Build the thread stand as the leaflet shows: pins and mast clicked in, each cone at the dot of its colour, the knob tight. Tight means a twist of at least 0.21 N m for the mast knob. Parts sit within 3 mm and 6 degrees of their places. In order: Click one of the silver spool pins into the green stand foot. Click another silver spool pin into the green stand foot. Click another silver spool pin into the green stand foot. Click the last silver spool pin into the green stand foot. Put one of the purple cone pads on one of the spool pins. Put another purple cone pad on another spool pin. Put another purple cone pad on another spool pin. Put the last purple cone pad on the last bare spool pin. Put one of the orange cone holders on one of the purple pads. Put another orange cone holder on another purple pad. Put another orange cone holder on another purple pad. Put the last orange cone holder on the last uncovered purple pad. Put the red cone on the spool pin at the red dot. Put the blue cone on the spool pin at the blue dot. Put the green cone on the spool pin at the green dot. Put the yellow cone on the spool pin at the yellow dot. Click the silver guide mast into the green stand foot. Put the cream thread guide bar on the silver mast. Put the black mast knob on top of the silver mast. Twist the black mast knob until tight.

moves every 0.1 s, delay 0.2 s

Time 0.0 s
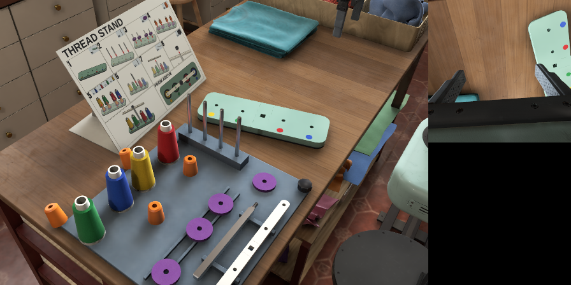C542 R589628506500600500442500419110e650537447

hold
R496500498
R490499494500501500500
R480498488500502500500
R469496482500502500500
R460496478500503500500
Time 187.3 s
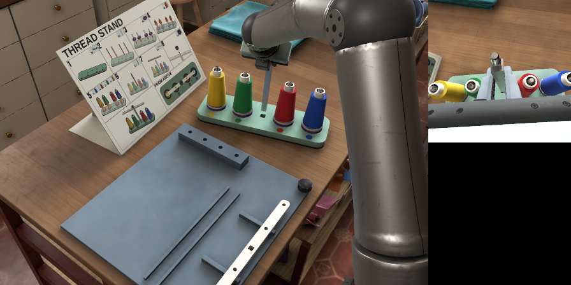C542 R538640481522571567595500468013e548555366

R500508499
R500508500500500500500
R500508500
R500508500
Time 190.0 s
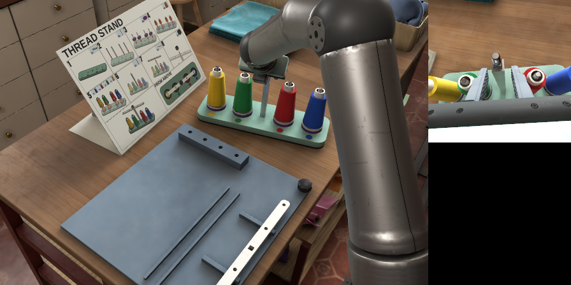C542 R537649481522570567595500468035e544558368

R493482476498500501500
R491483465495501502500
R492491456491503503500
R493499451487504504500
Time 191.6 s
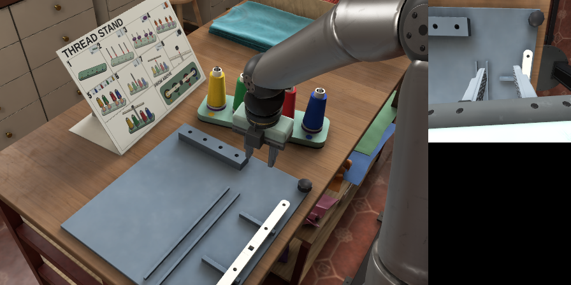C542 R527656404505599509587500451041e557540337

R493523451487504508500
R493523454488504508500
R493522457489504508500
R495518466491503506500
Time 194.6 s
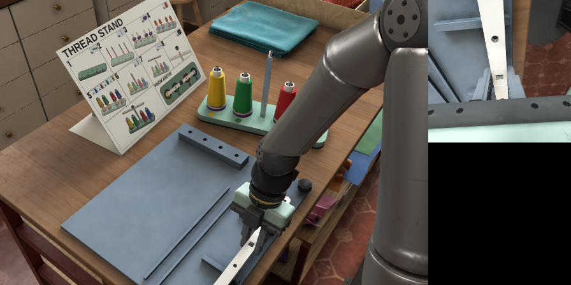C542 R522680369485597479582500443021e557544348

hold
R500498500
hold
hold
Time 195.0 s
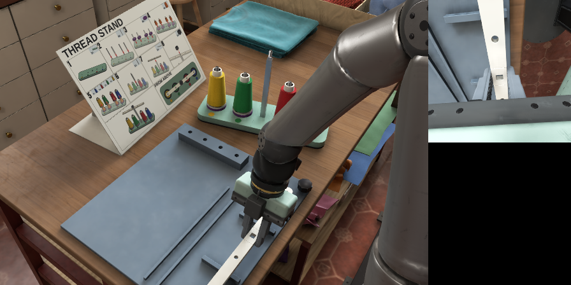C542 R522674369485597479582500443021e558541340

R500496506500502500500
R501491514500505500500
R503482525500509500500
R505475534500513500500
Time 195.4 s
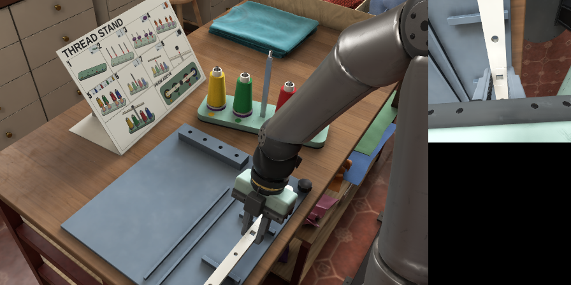C542 R522673371485597479581500441021e558541340

R506472541500515500500
R506471545500516500500
R506471547500517500500
R506472547500517500500
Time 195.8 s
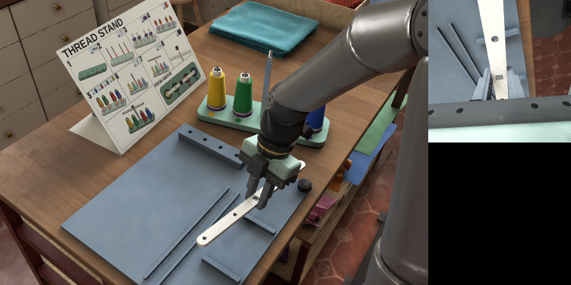C542 R524662386481597483567500426021e560540338

R506473548500517500500
R507474549500517500500
R507475550500518500500
R507476550501518500500e505508520
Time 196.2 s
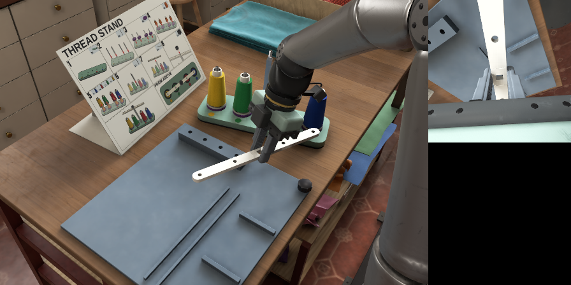C542 R526649407477597488546500411021e561542342

R507478550501518500500
R507479551500519500500
R506481552500519500500
R507483552501519500500
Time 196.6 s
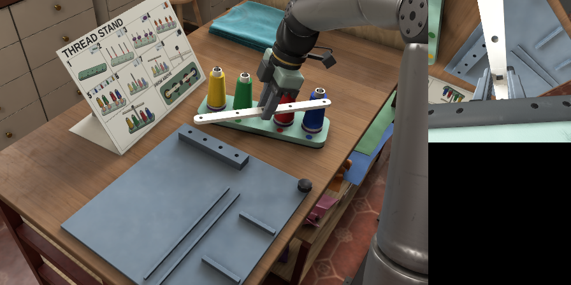C542 R529639430475597495519500402021e562545351

R508484552501519500500
R507486551500518500500
R507488549500517500500
R506490545501516500500
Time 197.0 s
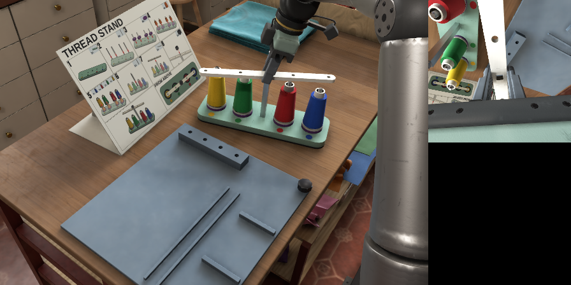C542 R532631453475597502490499400021e561552363

R505493533501512500500
R503497520501507500500
R501498510501504500500
R500499503
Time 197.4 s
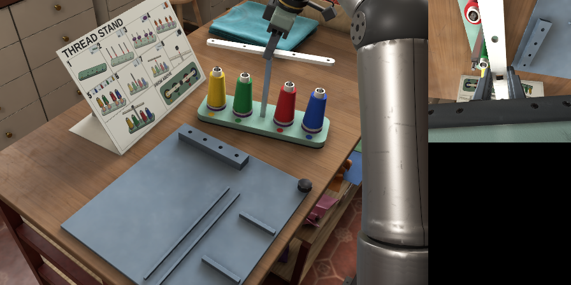C542 R534627470476597507470500405021e559561375

hold
hold
R502500505
R504501511
R506502517
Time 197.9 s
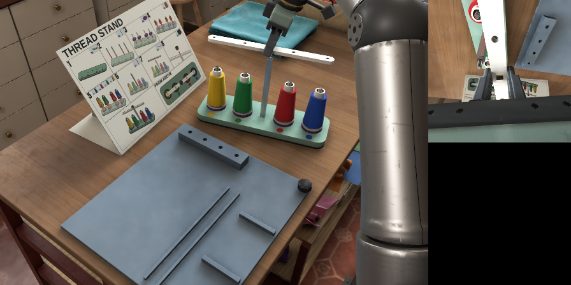C542 R534627471476597508468500405021e559563377

R507503519
R506506514
R503508506
R500508502
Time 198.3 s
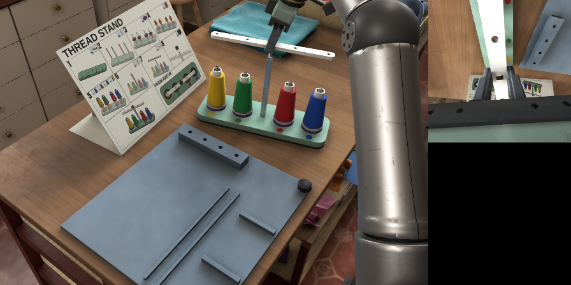C542 R536628478476597508468500405021e559569383

R500509500
R500510500
R500510500
R500510500
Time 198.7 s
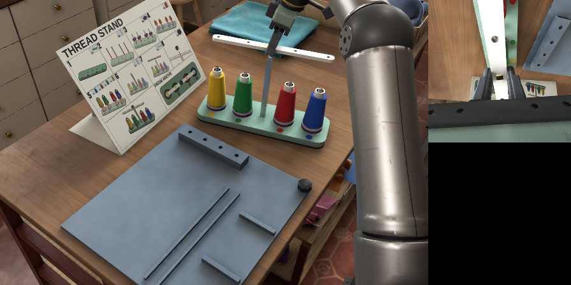C542 R537632479476597508468500405021e560571385

R500509500
R500508500
R500507500
hold
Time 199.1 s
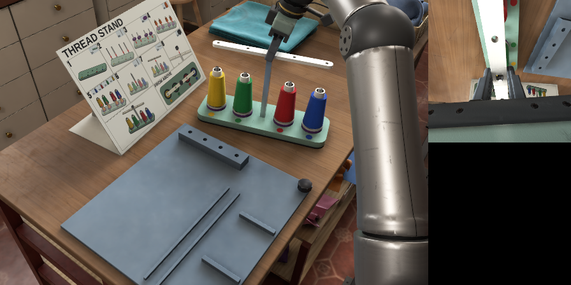C542 R537636479476597508468500405021e560571385

R500501500
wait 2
R500502500499500500521
hold
R500501500
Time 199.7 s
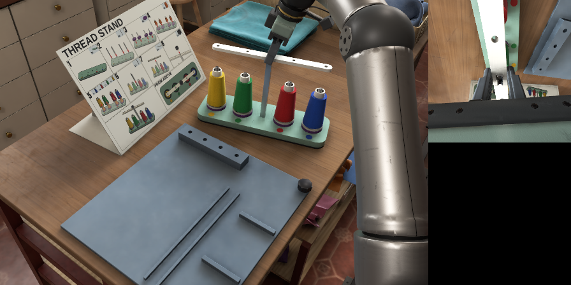C542 R537638479476597508468500405021e560571385

hold
R500496499
R500490499500499500500
R502481495500498499500
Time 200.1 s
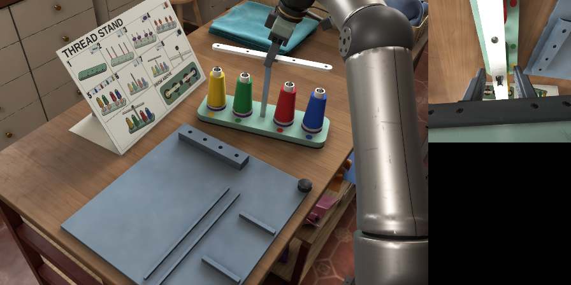C542 R537638479476597508468499405042e560572385

R504474489500498498500
R506475479500496498500
R509484468499493497500
R512497460498491496500
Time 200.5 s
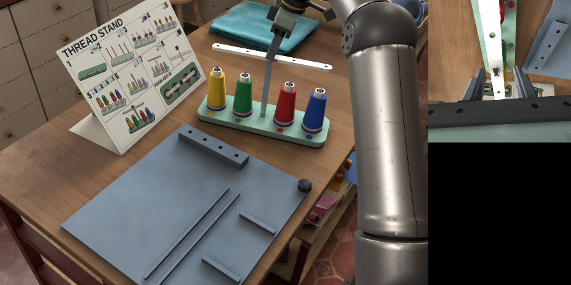C542 R538630477477597507470500405042e560569383

R512511456498491495500
R512523456499491495500
R512531458499491495500
R512536460499491496510
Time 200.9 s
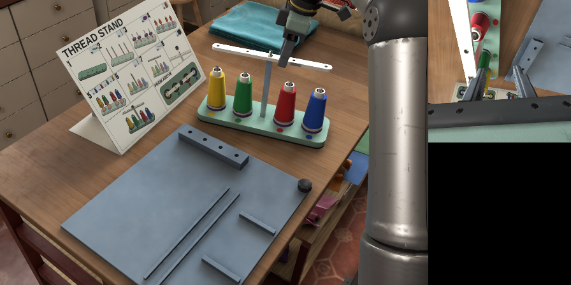C542 R543629461482598503481500402042e562557370

R512538462499492496500
R512537462499492495500
R511537463499492495500
R511538463500492496500
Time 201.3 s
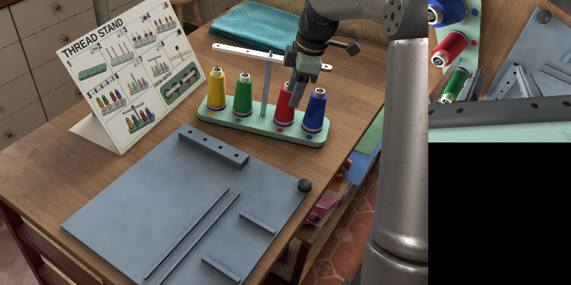C542 R548644443488599501495500400052e563550360

R511537463500492496500
R511536463500492496500
R510534466500493496500
R509527472500495496500
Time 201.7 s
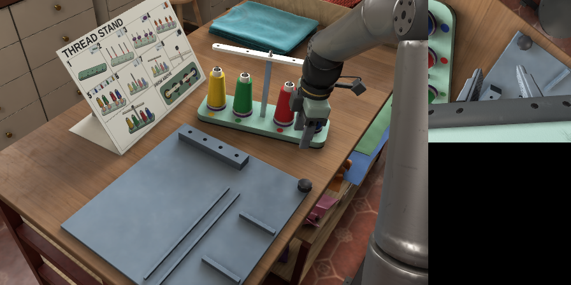C542 R554661427494600500507500400052e563547355

R505518481500496498500
R503510490500497499500
hold
hold
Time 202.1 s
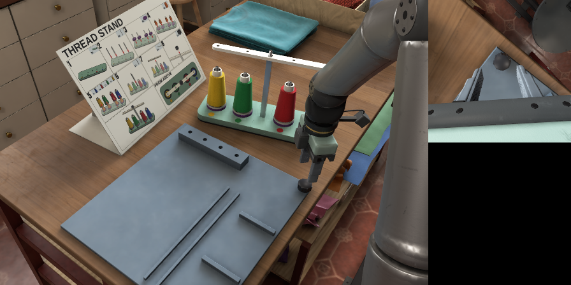C542 R557673415499600500516500401052e563547354

R500500500
hold
R499504500
R498510501
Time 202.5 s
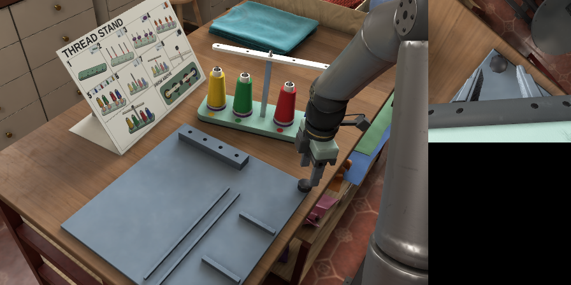C542 R558674414500600500517500401052e563547355

R498518502
R499525501
R499524500
R500516500
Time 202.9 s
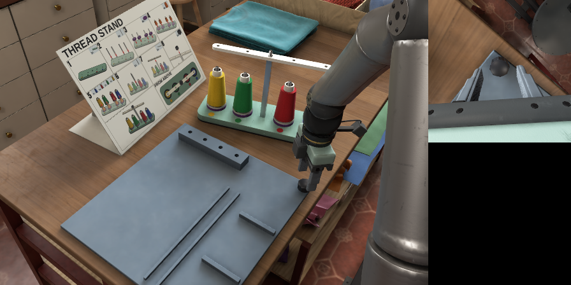C542 R557679414500600500517500401052e563549358

R500508500
R500504500
hold
hold
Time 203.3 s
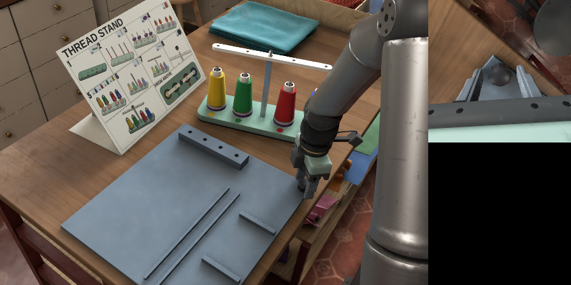C542 R557686414500600500517500401052e563552364

R500500500500501500472
hold
hold
hold
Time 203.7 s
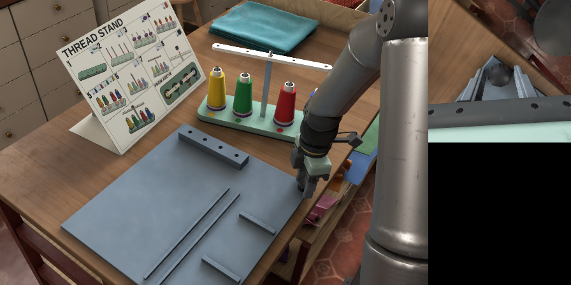C542 R557686414500600500516500401031e563552364

hold
R501495500
R501489500500500500490
R500481500
R499476500
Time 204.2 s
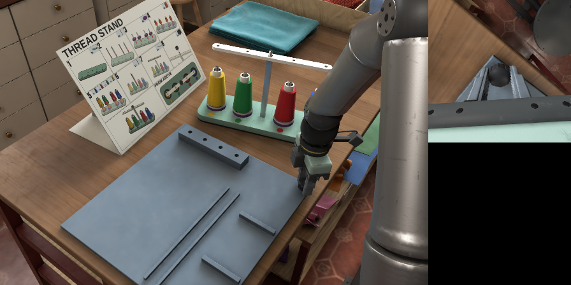C542 R557685414500600500516500401031e563552363

R500480499
R500487500
R500493501
hold
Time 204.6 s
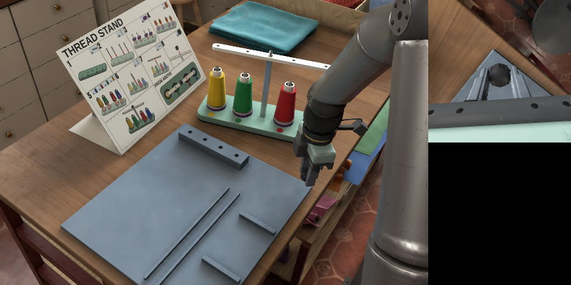C542 R557676414500600500516500401031e563548357

hold
hold
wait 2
R498495504500498500500
R497489509500496500500
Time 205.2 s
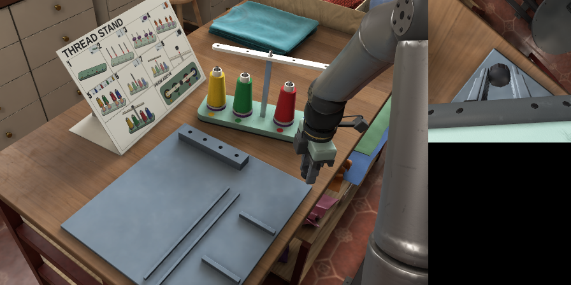C542 R557675414500600500516500401031e563547356

R495481517500493500500
R493473526500491500500
R492467532500489500500
R491465534500487500500
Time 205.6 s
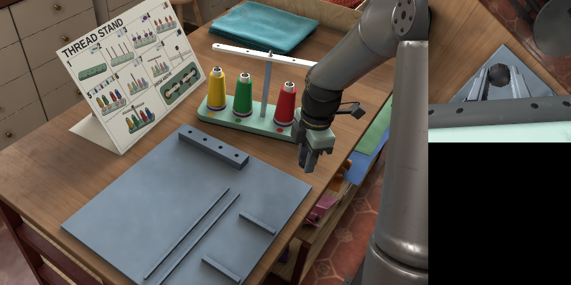C542 R555669420500600500524500403031e563547355

R490466535500486500500
R490467536501486500500
R490466537501486500500
R490466537500487500500
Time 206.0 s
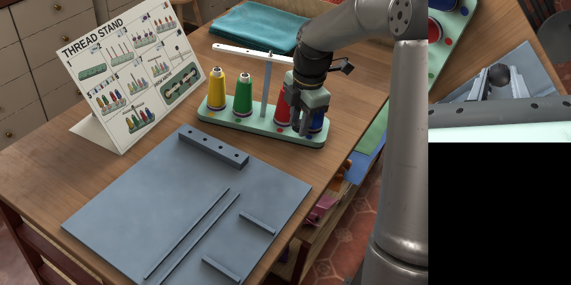C542 R551653435500600500543500410031e563548357

R490467537500486500500
R490467537500486500500
R490467537500486500500
R490470538501486500500
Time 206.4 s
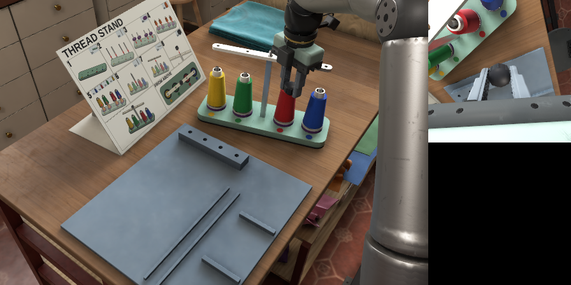C542 R546638451500600500561500421031e562553365

R489476538501486500500
R490485535500487500500
R493494527500490500500
R495499517501494500500
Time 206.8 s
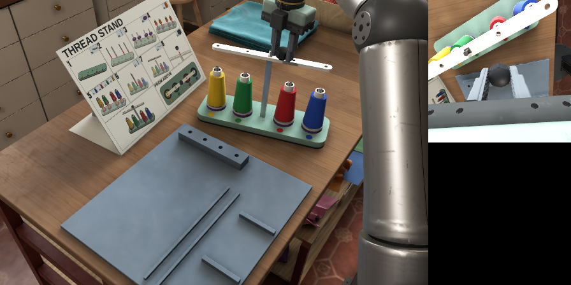C542 R541626467500600500576500435031e560562377

R497500508501497500500
R499501502500499500500
hold
R500500500
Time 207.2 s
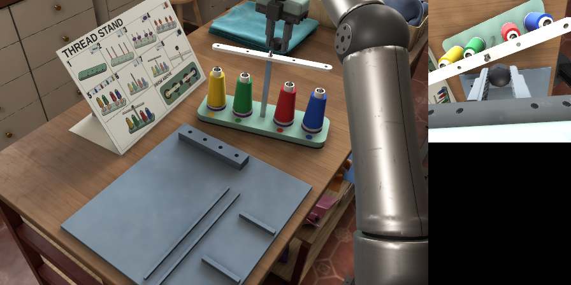C542 R539625473500600500581500442031e558571385

hold
R499500501
R494500503
R488500505
R485501506
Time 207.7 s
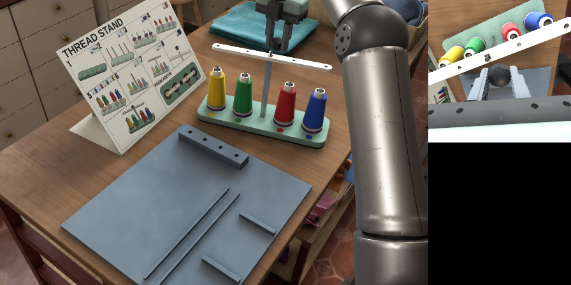C542 R539625473500600500581500442031e558571385

R486500506
R492500504
hold
hold
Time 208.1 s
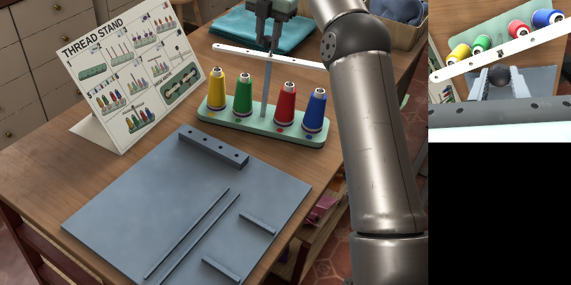C542 R533625476500600500581500442031e554576388

R503500502
R506501504
R509503506
R509504506
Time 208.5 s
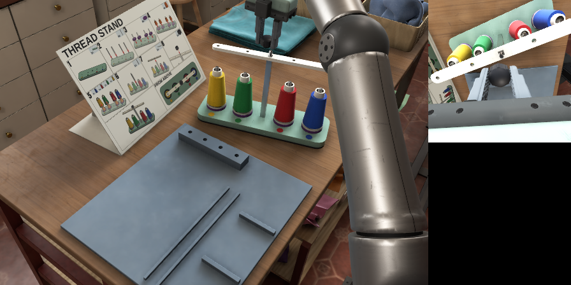C542 R534625476500600500581500442031e554577389

R506505505
R503506502
R501507501
R501507500
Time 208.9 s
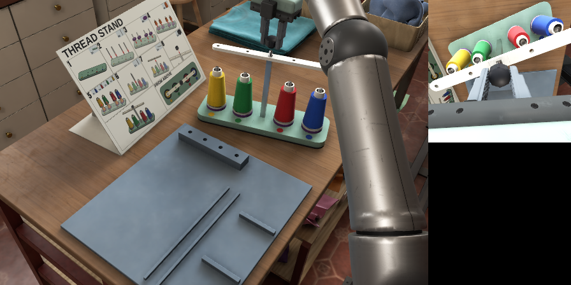C542 R537627479500600500581500442031e555580391

R500508500
R500508500
R500508500
R500507500
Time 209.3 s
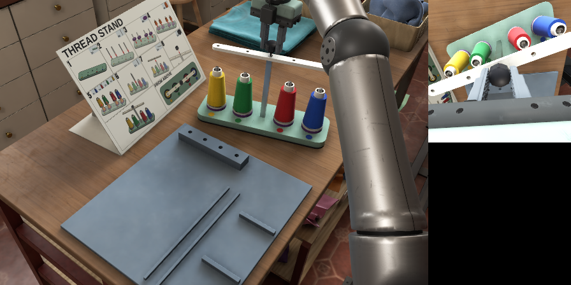C542 R537630479500600500581500442031e555580391

hold
hold
R500503500500512500500
R500503500500527500500
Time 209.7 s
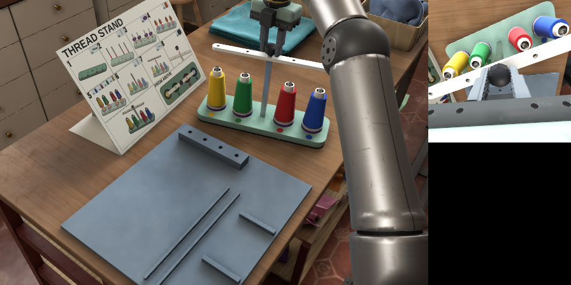C542 R537632479500600500581500442031e556579391

R500503499500539500500
R500503499500548500500
R500503499500552500500
R500503499500553500500
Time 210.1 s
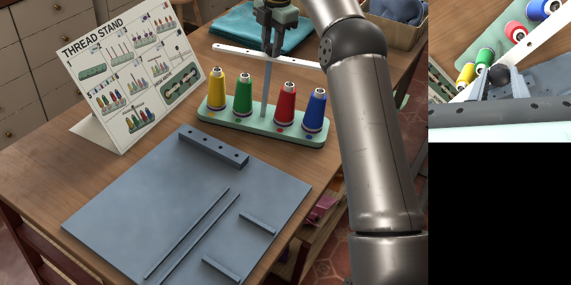C542 R537632479500600500548500412031e554579390

R500503499500553500500
R500503499499552500500
R500503499499553500500
R500503499500553500500
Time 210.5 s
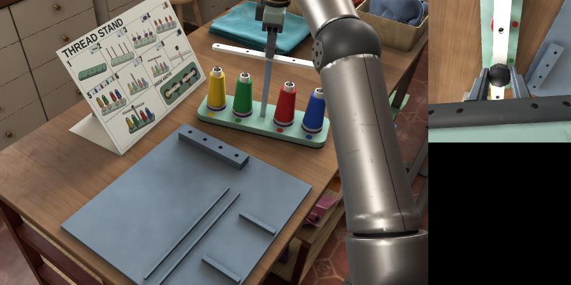C542 R537632479500600500471500404031e552579390

R500503498500553500500
R500503498499553500500
R500503498499553500500
R500503498499553500500
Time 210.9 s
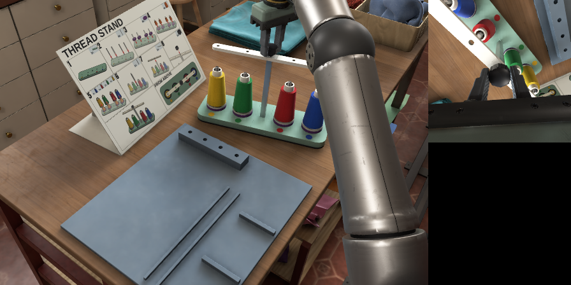C542 R537632479500600501412500453031e549579389

R500503498499552500500
R499503498499552500500
R499502498499553500500
R499502498499553500500
